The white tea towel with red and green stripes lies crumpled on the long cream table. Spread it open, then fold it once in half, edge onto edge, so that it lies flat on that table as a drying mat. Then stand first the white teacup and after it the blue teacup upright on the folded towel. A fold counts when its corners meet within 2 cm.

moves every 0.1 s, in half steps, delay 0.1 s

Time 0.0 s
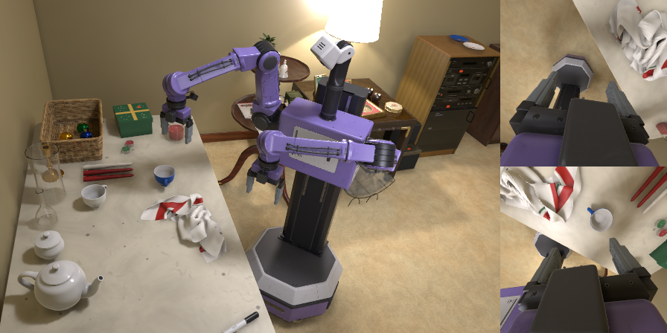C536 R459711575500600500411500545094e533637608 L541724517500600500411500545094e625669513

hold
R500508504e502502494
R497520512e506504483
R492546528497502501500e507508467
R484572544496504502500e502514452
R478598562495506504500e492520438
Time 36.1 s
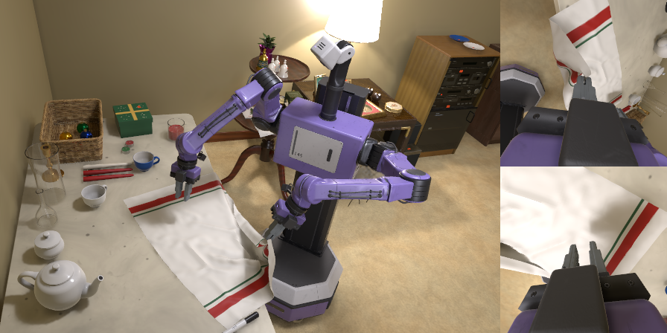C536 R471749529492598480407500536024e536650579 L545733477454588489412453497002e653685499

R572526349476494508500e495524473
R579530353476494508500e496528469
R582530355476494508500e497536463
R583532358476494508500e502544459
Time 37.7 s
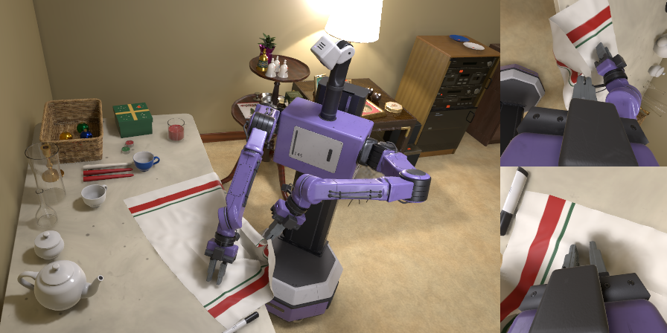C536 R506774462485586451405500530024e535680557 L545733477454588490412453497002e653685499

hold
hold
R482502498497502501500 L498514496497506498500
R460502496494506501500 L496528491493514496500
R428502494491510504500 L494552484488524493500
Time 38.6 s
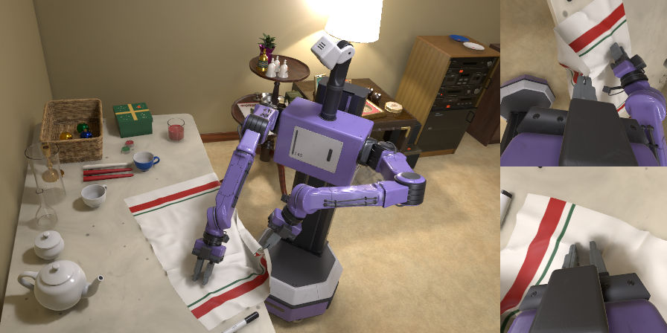C536 R492774461479581446407500536024e529683557 L544743475457590490410458515002e650688498

R386504501486518508500 L483572475482536487500
R386504504486518508500 L481570474482536487500
R387504507485516509500 L478568474482536487500
R387504511485516509500 L475564472484534488500
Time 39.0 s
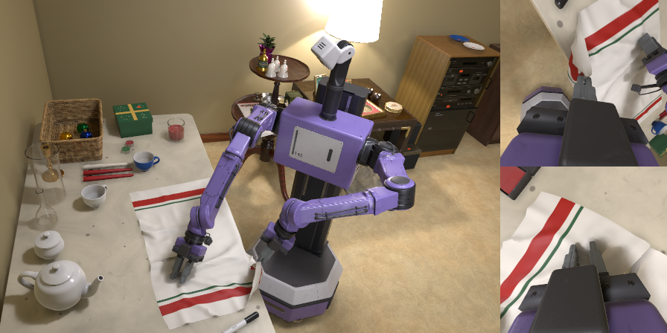C536 R474774461470576442411500545024e522688557 L542755471462592490413468537002e643693497

R387504514485516509500 L472562473487532487500
R388506517487518509500 L469556471488532490500
R389506518487518509500 L467552470488530490500
R404506517490514508500 L470542472489526491500
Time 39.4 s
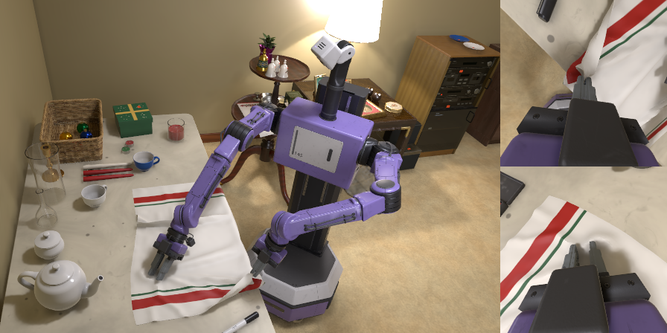C536 R456773463461568438416500554024e515693558 L537766466467594489420478556002e633698498

R424506516491512506500 L474532477493520493500
R453506511 L484518485495514497500
R475506506 L493510493
hold
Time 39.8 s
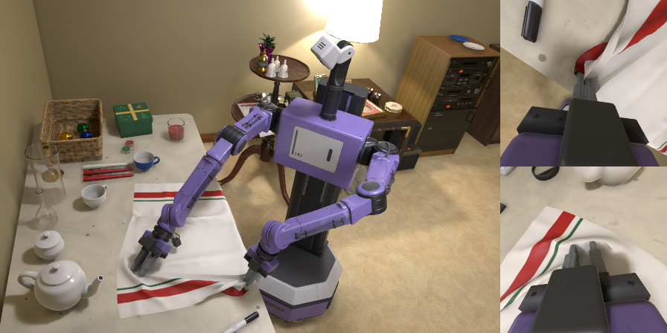C536 R442773465454563438420500560024e510699560 L533772462469595489428484567002e625703501

hold
hold
hold
hold
hold
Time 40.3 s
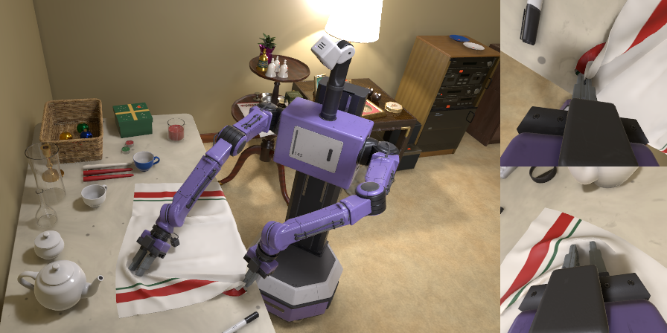C536 R441773465453563438420500560024e510699560 L533772462469594489428484568002e625703501

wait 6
R502492508
R505476515
R509448531
R511426550503500499500
R509424586512506489500
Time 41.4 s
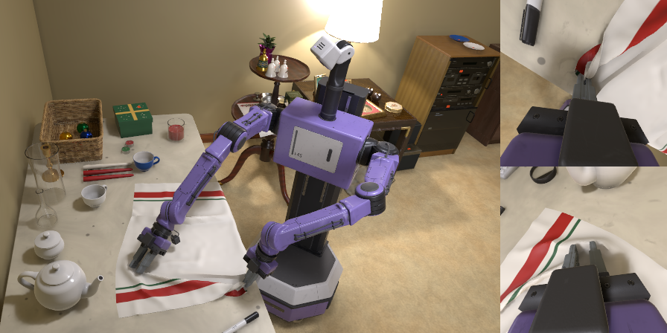C536 R442770468454563438420500560024e510693561 L532772462469594489428484568002e625703501

R503438618527512477500
R493454649538518467500
R488464665543518461500
R483472676545520460500
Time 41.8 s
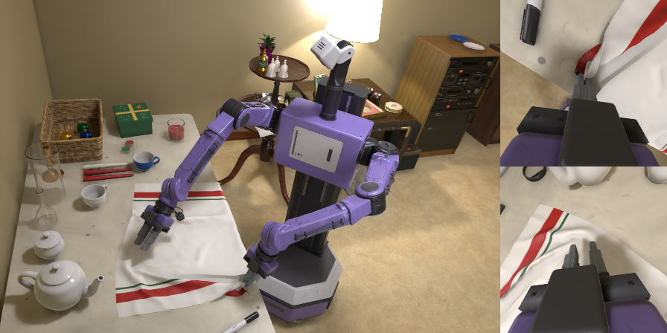C536 R443759484457574448423501564024e511673568 L533772462469594489428484568002e625703501

R481480680546520458500
R480492674539522461500
R478500666534524465500
R474512657526528469500
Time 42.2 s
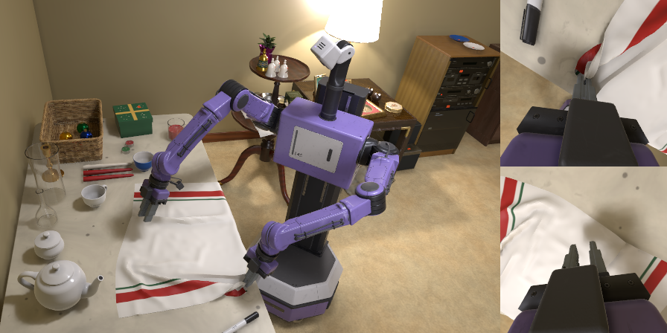C536 R440755513472592472431501572024e508662579 L533772462469594489428484568002e625703501

R472520648522530473500
R470528644518530476500
R469536642514530478500
R469538639514530478500
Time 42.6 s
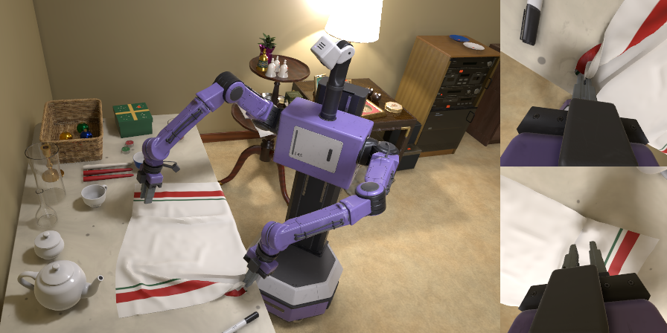C536 R436758539484598488444501583024e503660586 L533772462469594489428484568002e625703501

R469540634513528480500
R472540622513526480500
R477542604511524483500
R486542571507516488500e472528506
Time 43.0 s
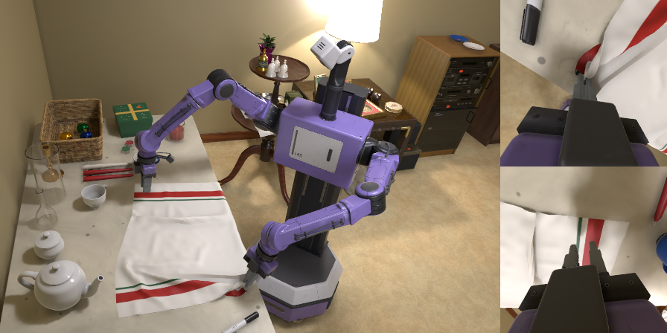C536 R431764561495600496458501591024e496662593 L533772462469594489428484568002e625703501

R490544541e481526497 L501500498
R497546517e485526490 L505496489497496498500
R492546505501502503500e484526492 L509492478490490496500
R471534498498502511500 L514488464484486495500
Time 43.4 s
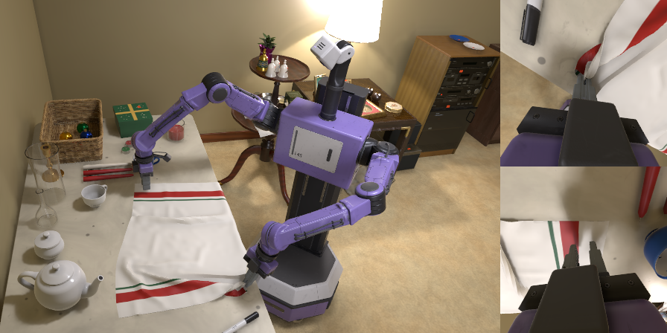C536 R428772571500600500464500593024e491666594 L533772461469594489428485568002e625703501

R443516492493504522500 L518488457480484494500
R420502487491504530500 L521496452481486497500
R410500485489504533500 L522504450484488499500
R405500485489504533500 L519510455487490501500
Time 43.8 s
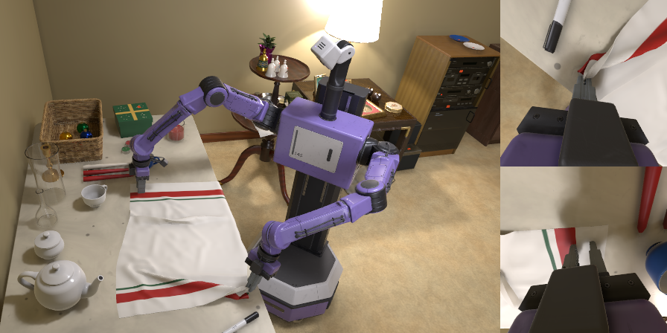C536 R421775570491600497466500594024e489670593 L535770455473593477422493563002e625701501

R407502486489504533500 L515512462490494501500
R418502488491504530500 L508508477493496500500
R434502492491504525500
R458502495 L499500497
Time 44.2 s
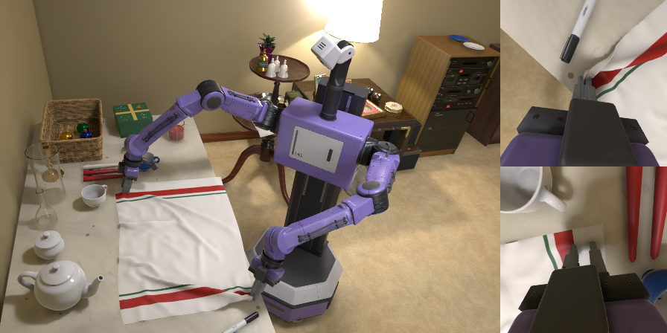C536 R406775568473596492468499595024e486674593 L538772448473592470420496560002e626702501

R478504498
R491504499500500504500
hold
hold
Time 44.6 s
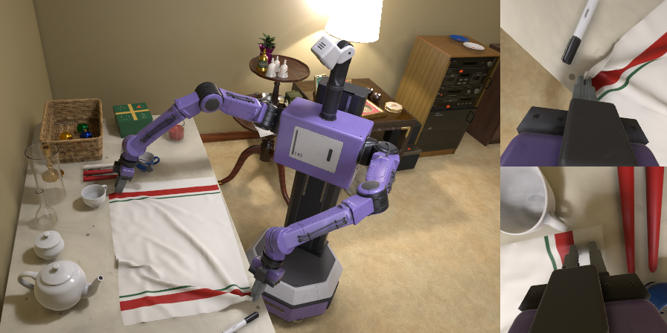C536 R401775567467594490470500595024e485676594 L538772448474591469419497559002e626702501

hold
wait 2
R504488500
R512470503
R529442507
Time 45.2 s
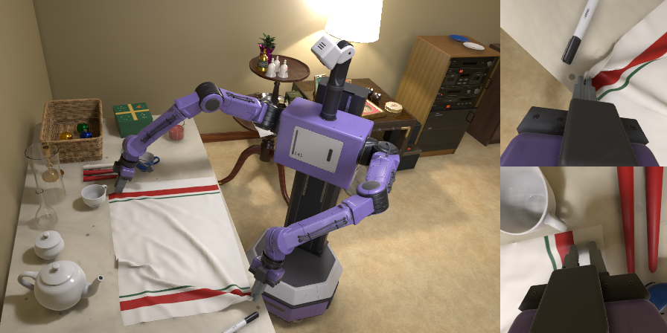C536 R401774567466594490470499595024e486676593 L538772448474591469419497559002e626702501

R552422514500504496500
R590422526501516484500
R627438538502530471500
R657458547504540460500
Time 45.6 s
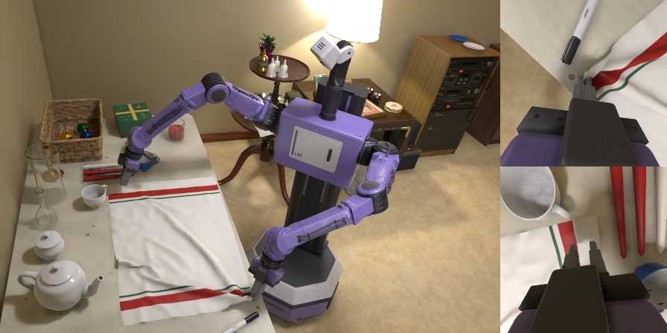C536 R408764569468594490472500596024e492665595 L538772448474591469419497559002e626702501

R673470553506544457500
R677482553506546457500
R675492552505544458500
R666504548500544462500
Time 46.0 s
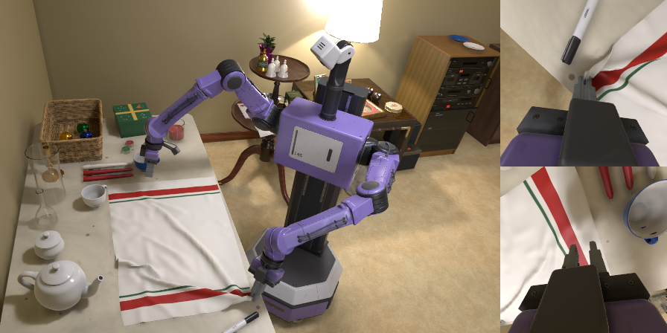C536 R435758577488599497495502600024e506652596 L538772448474591469419497559002e626702501

R658514546497540467500
R650524543497540472500
R646530543494538475500
R644536542496538476500
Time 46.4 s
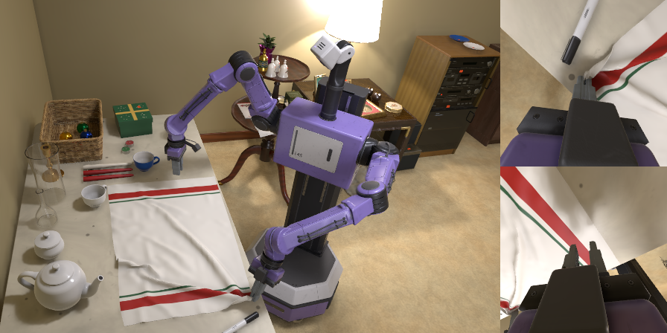C536 R462759585506600497520502598024e516644600 L538772448474591469419497559002e626702501

R638538540495538478500
R615540532496532481500
R584540525495524485500
R548544514e471512505
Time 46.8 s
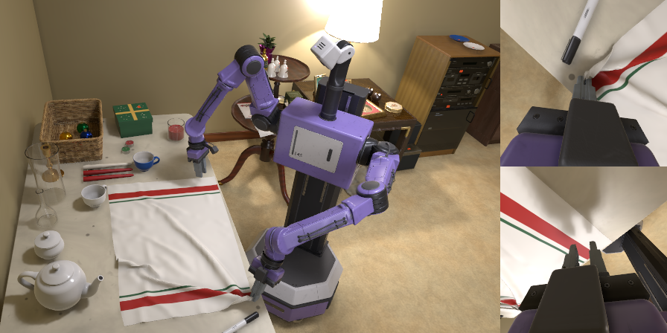C536 R484766591516598492540501592024e520641605 L538772448474591469419497559002e626702501

R523548508e461520494
R502544508e456522491
R488534516501500498500e457520501
R473520528 L497500505500502500500
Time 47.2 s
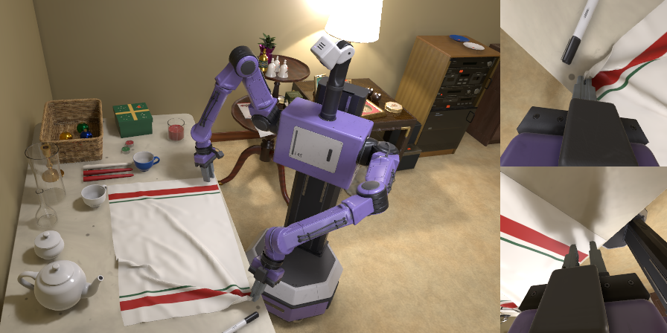C536 R491773593520597489545500589024e514643606 L538772448474591469419497559002e626702501

R462510538 L494502510501504498500
R461506539 L490502515501506498500
R463506536 L489502514501506498500
R475506524
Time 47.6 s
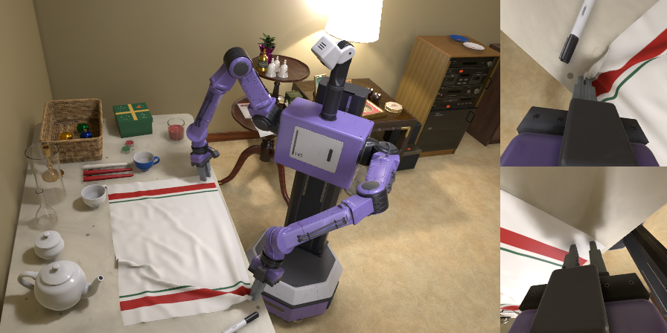C536 R485775598520597489545500589024e509645608 L538772449473592470421497561002e626702501

L495500504
L499500502
hold
hold
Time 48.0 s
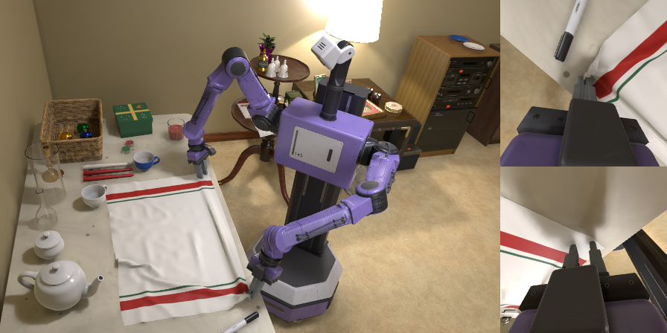C536 R483775601521597489545500589024e507646609 L537772451473592471422496562002e625702501

R496490502500500500540 L499500497500500500536
R491472504500500500540
R485442505500500500540e551474494
R480418506501498503530e572470477 L502498501
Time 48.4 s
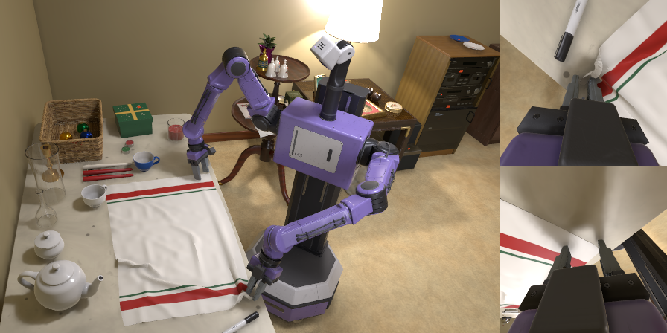C536 R482774601521597490545500589064e508645609 L537772450473592471422496562035e626702501

R460404508502490508500e580478451 L507486504
R436406511505478515500e571490436 L509472508
R402418516507460526500e546500446 L510454511
R377430522510448532500 L510446514501496498500
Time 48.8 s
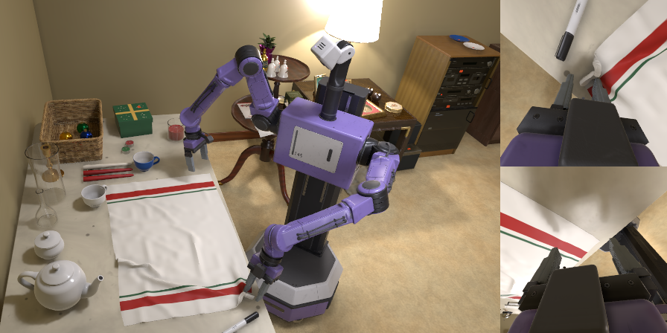C536 R476759603517598491541501591094e520641603 L537770451473592471422496562038e627700500

R359444524510440537500 L507448511500476500500
R351456526508440536500 L506458509498452499500
R353472523506442532500 L500468507498430499500
R361486521503448525500 L497470505498422499500
